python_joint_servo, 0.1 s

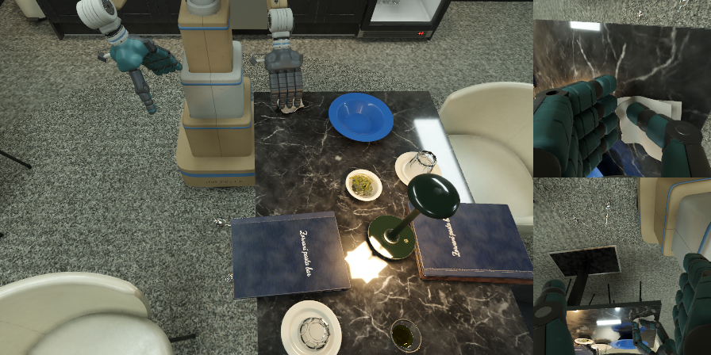R joints -7 -4 105 18 -95 -172, 349 -134 881, 5 37 -93, -99 15 0, 156, tips 0 -96 181, 43 93 184, 14 93 184, -14 93 184, -43 93 184. L joints -29 -1 96 3 -32 -4, 322 292 781, 59 7 -80, -80 -10 -59, 12, tips 0 20 180, 43 -18 184, 14 -18 184, -14 -18 184, -43 -18 184. Torso joints 725. Camera 1159 179 1630, -51 4 -86, 3 100 2
right.servo_j([-0.130, -0.078, 1.835, 0.307, -1.666, -3.007])
right.gripper.move(0.156)
right.move_thumb(0.000, -0.096, 0.181)
right.move_index(0.043, 0.093, 0.184)
right.move_middle(0.014, 0.093, 0.184)
right.move_ring(-0.014, 0.093, 0.184)
right.move_little(-0.043, 0.093, 0.184)
left.servo_j([-0.507, -0.026, 1.683, 0.055, -0.563, -0.064])
left.gripper.move(0.012)
left.move_thumb(0.000, 0.020, 0.180)
left.move_index(0.043, -0.018, 0.184)
left.move_middle(0.014, -0.018, 0.184)
left.move_ring(-0.014, -0.018, 0.184)
left.move_little(-0.043, -0.018, 0.184)
torso.move(0.725)

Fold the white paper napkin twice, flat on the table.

left.servo_j([-0.494, -0.014, 1.740, 0.050, -0.694, -0.044])
left.gripper.move(0.018)
left.move_thumb(0.000, 0.023, 0.180)
left.move_index(0.043, -0.020, 0.184)
left.move_middle(0.014, -0.020, 0.184)
left.move_ring(-0.014, -0.020, 0.184)
left.move_little(-0.043, -0.020, 0.184)
